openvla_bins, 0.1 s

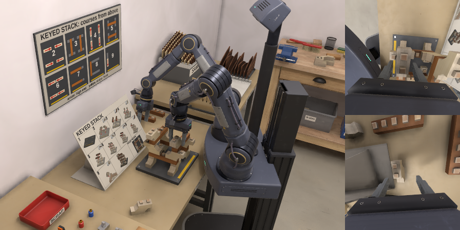R -167 33 1908, -17 94 31, 42 -22 88, 75. L 21 120 1584, -5 86 51, -90 -26 34, 52. Base. Camera 1105, 6 -85 -52

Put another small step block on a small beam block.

128 128 128 128 128 128 174 128 126 127 128 128 128 121 128 128 128
